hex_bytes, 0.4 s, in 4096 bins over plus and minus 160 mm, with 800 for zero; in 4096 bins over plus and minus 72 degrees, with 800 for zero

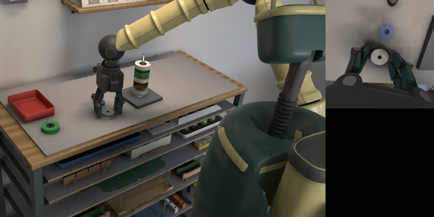R -103 725 1152, 0 100 0, 89 0 46, 62. Camera 756, 7 52 85, 99 -12 0

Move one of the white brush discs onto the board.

80380661F8008008004DB
